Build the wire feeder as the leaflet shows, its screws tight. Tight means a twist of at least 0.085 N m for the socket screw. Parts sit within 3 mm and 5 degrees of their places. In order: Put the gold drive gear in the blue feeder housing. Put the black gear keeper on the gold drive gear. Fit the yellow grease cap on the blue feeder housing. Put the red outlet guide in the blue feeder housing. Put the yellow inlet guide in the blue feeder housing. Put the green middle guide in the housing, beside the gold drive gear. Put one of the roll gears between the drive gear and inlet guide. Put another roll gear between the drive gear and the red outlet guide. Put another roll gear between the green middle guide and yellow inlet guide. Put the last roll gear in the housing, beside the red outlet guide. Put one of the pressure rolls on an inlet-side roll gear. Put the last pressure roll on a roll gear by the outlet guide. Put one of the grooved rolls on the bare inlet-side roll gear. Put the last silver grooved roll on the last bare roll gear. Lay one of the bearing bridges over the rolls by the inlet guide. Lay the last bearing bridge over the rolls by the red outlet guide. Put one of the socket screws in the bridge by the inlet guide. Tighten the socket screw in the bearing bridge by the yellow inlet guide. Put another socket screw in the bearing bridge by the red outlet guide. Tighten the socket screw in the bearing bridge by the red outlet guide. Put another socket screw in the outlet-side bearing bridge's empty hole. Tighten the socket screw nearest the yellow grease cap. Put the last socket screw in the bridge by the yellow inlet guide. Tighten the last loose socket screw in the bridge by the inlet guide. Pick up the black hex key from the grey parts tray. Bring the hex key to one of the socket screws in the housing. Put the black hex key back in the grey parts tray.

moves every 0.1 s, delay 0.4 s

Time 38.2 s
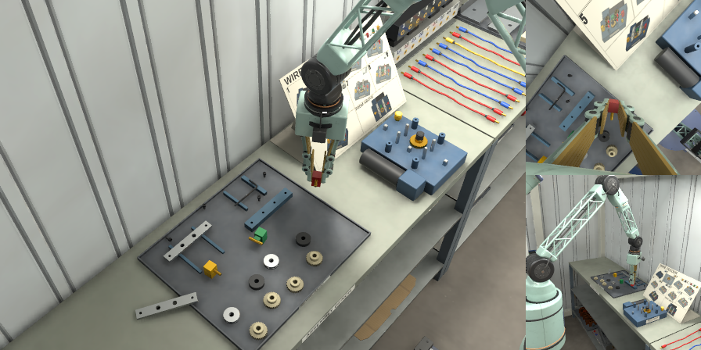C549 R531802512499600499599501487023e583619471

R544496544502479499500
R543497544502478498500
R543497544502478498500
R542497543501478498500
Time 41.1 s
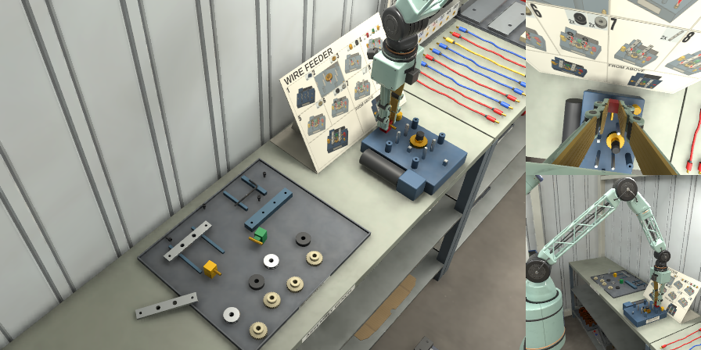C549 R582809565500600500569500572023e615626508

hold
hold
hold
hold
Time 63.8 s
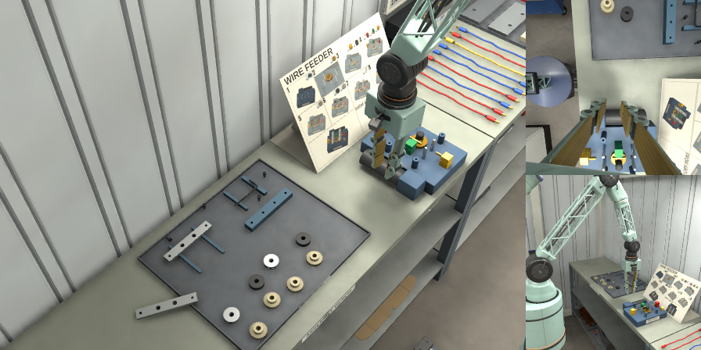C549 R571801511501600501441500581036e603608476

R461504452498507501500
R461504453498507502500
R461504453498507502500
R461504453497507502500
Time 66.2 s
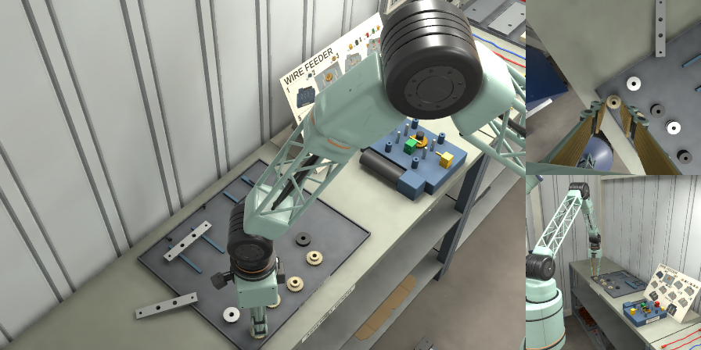C549 R490814410501600500488500599036e552629407

R499515501
R499515501
R500510500
R500507500
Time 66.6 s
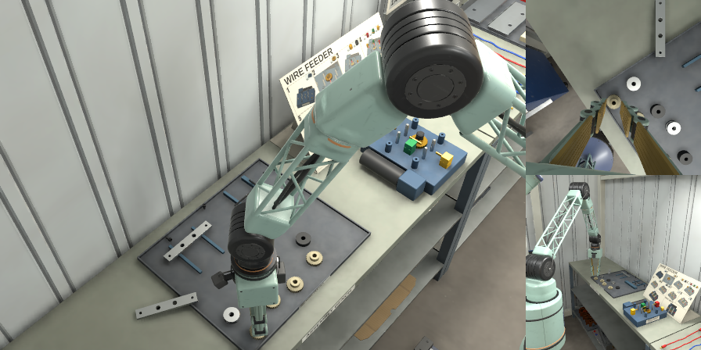C549 R490814410500600500488500599036e552629408

hold
hold
R500500500500500501464
hold
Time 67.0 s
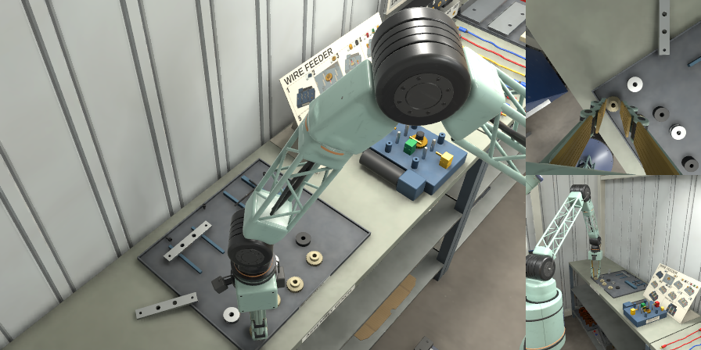C549 R490819411500600500488500599036e549633408

hold
hold
hold
hold
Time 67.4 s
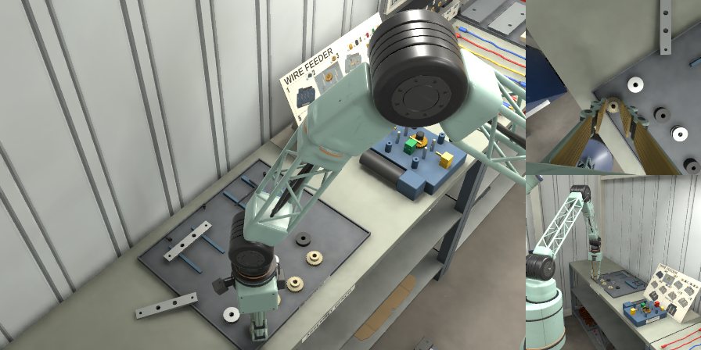C549 R490820411500600500488500599036e548633408

hold
hold
R501489501
R503479503500501500500
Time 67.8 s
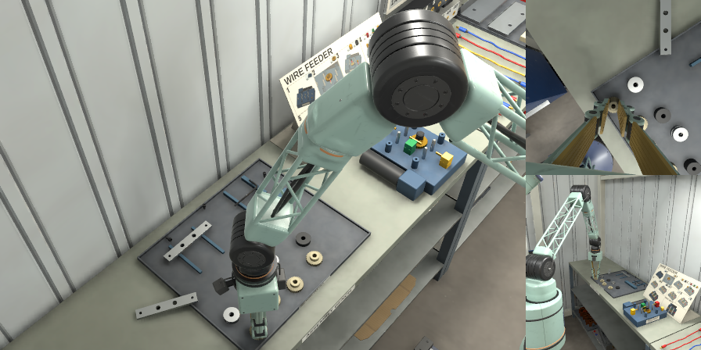C549 R490820411500600500488500599022e548633408

R515477515500503499500
R528484529500506499500
R537489538500508499500
R540491541500508499500
R541494543500508498500
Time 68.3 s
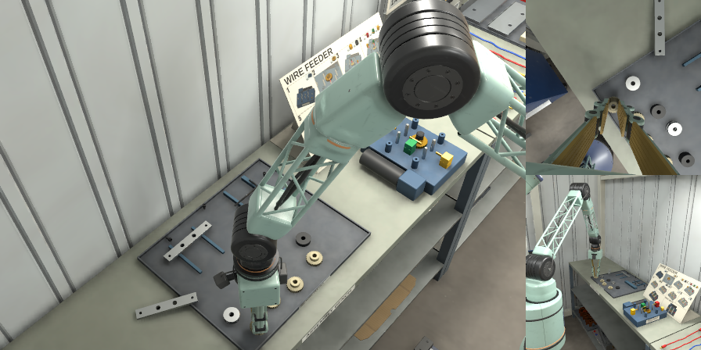C549 R491814412499600500489500599022e551629408

R541494543501508498500
R541494543501508498500
R541494542501508498500
R541494543501508498500
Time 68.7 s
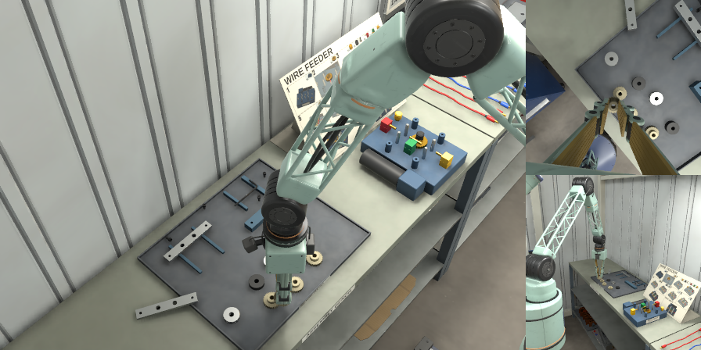C549 R504810427498600499499501600022e560621419

R540494542501509498500
R541494542501509498500
R541494543502508498500
R541494543502508498500
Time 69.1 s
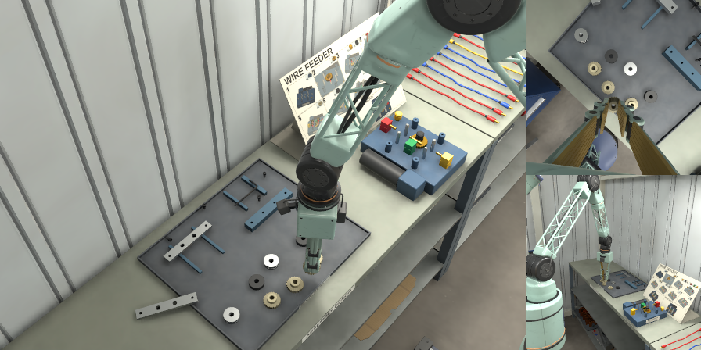C549 R524807448498600499513502599022e569615433

R541494542501508498500
R541495543501508498500
R541494543501508498500
R541494543502508498500
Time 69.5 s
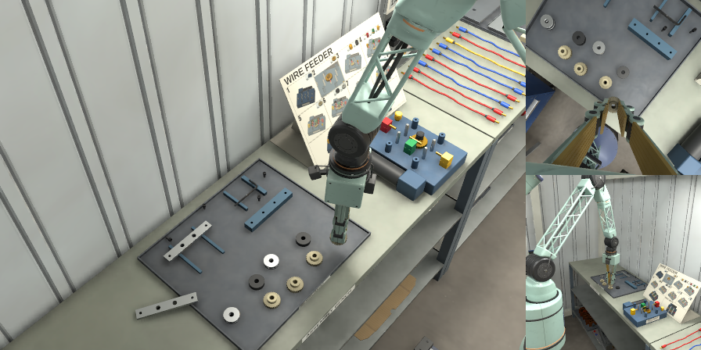C549 R542804467498600499526502597022e580610448

R541494543502508498500
R541494543502509498500
R541494543501509497500
R541494543501508497500
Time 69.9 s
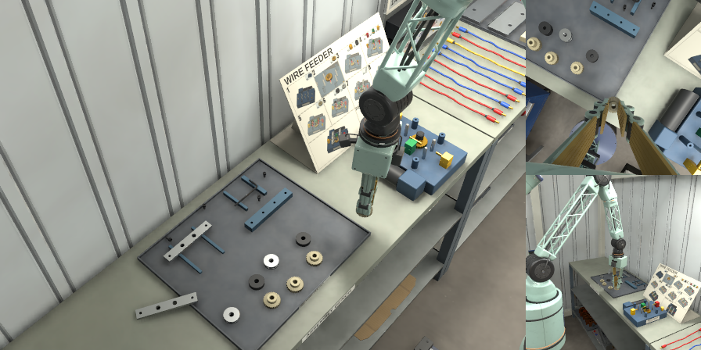C549 R559801486498600498538502593022e593606461

R541494543501508498500
R541494543502508498500
R541494544502508498500
R541494544502508498500
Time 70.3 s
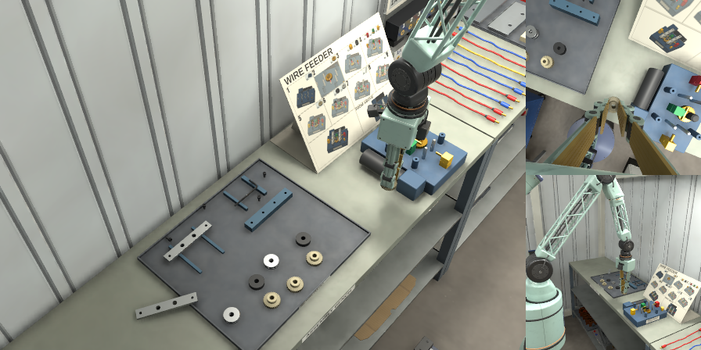C549 R577798505498600498549502587022e607604473

R541494543501508498500
R538495540501508498500
R534497536502507498500
R524504526502505497500
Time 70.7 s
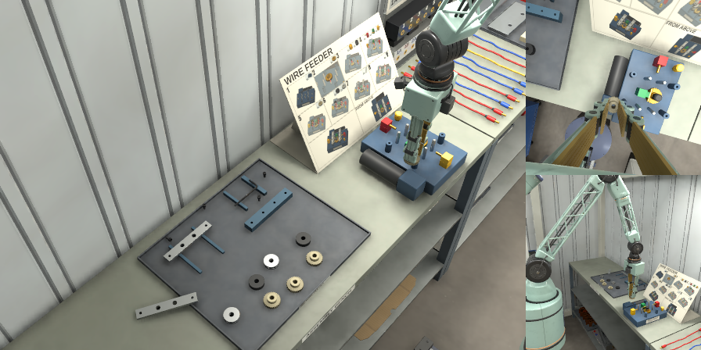C549 R595796524498600499560502580022e621603484

R514511515502503497500
R505512507
R501508502
hold
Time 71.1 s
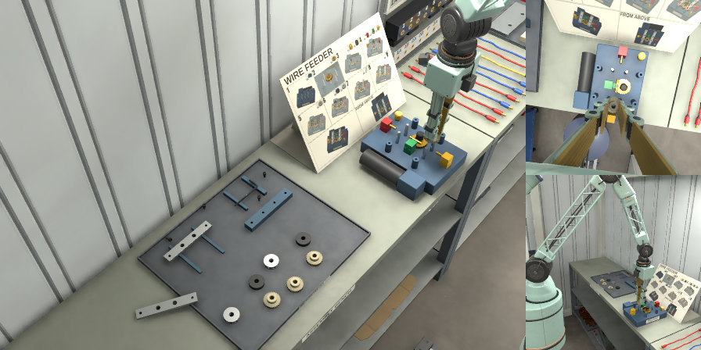C549 R610794541498600498568503573022e634604492

hold
hold
R499503501500500501500
R499506501
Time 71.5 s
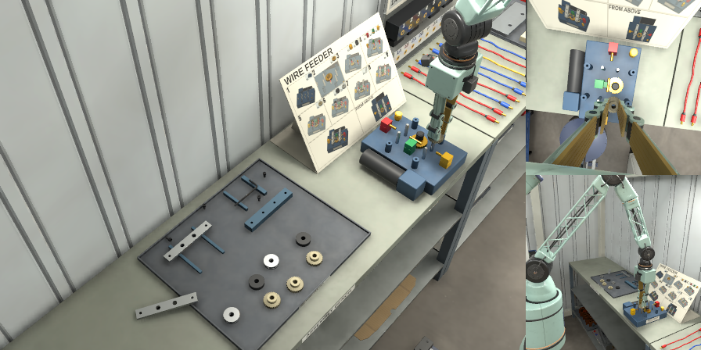C549 R612798543500600500570500572022e634607496

R500508500
R500508500
R500513500
R500517500
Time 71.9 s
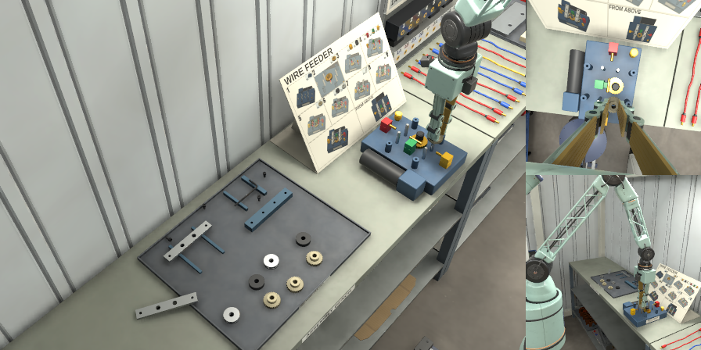C549 R612799544500600500569500572022e634608497

R500518500
R500515500
R500512500
R500508500
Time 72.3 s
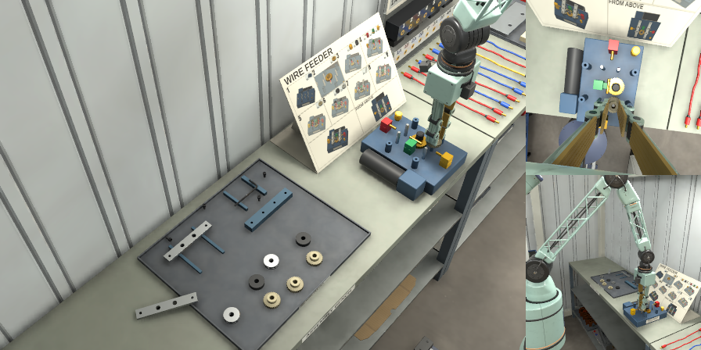C549 R612804544500600500569500572022e633610500

R500503500
hold
hold
R500500500500500500510
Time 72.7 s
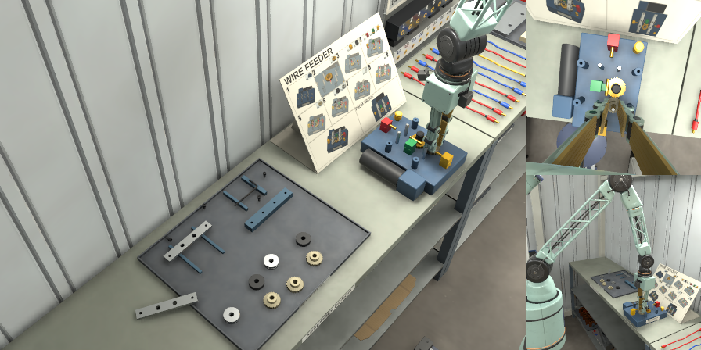C549 R612810544500600500569500572022e630615504

R500500500500500500504
hold
hold
hold
hold
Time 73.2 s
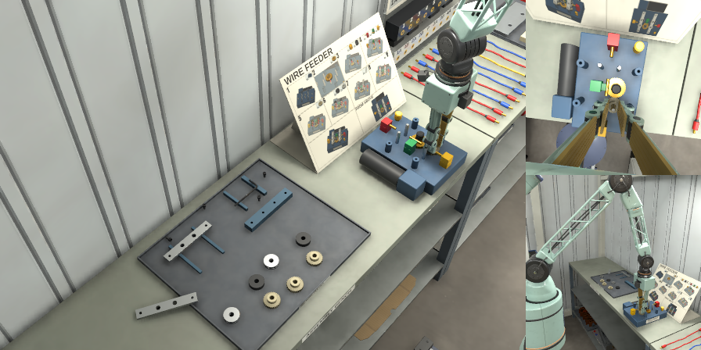C549 R612810544500600500569500572022e630616505

R500490500
R499478499500500500510
R492470492
R482471484
R470483472
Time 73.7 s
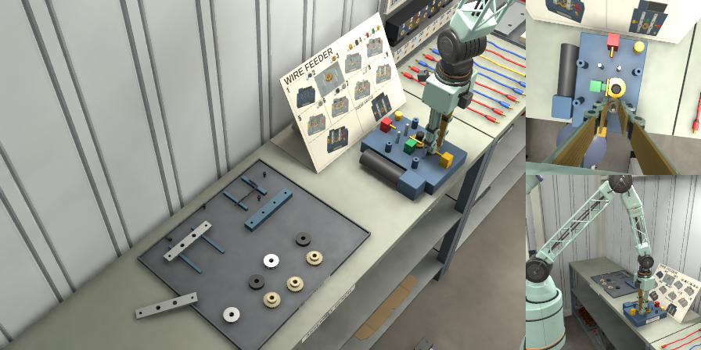C549 R612810544500600500569500572026e630616505

R462497464
R456506461
R456506460
R457506459
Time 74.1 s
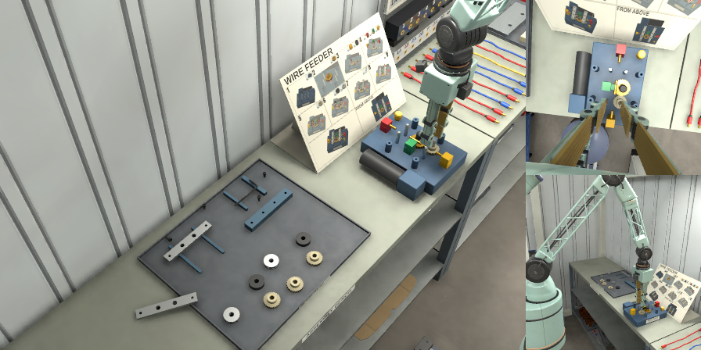C549 R607798539499600501570500572036e631607495

R457506460
R456506460
R456506459
R457506459
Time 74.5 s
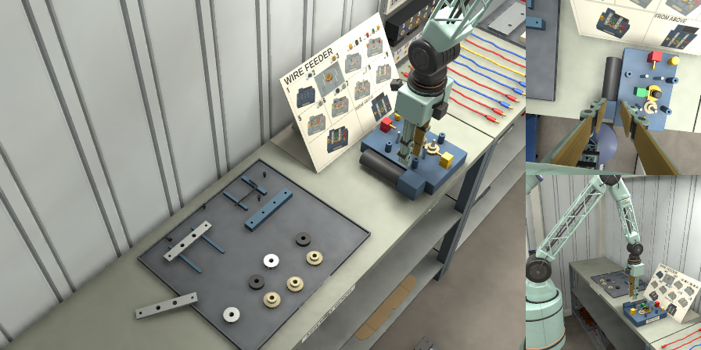C549 R589799521501600502570498572036e617606485

R457506460
R457506460498499502500
R456506459
R456506459
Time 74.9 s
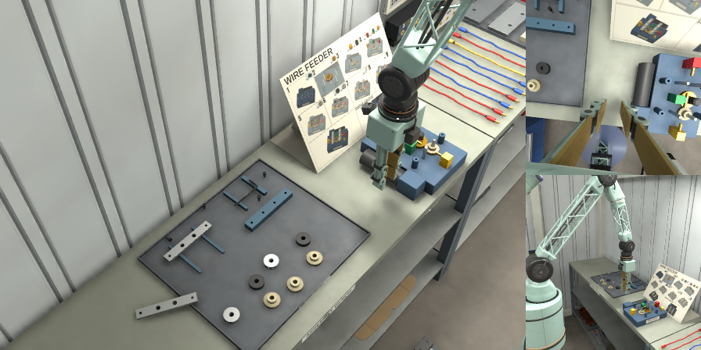C549 R570802503501600502570498572036e602607474

R456507459
R457506459
R457506460
R461506464
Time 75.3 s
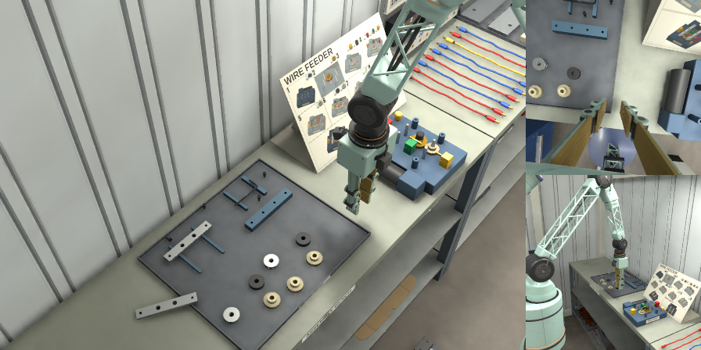C549 R551804485501600502569498572036e589610462

R466507470
R478511480
R488516489
R496515496
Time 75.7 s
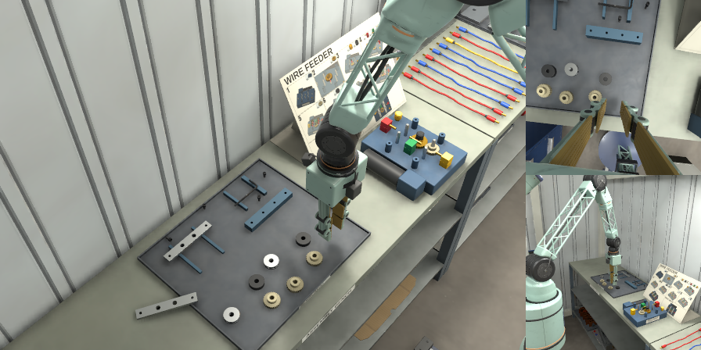C549 R533807468501600502569498572036e577613449

R499508499
R501503500
hold
hold
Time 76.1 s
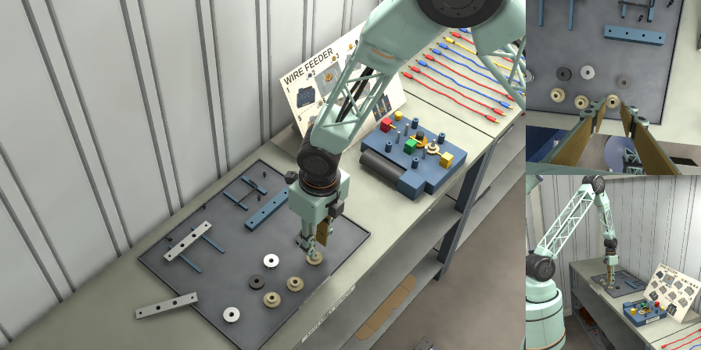C549 R525812460501600501569499572036e568618443

hold
R500508500
R500515500
R500515500
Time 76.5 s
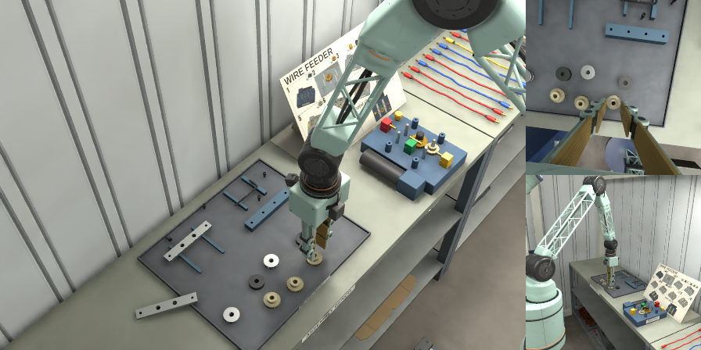C549 R525813460500600500569500572036e567620444

R500510500
R500506500
R500504500
hold
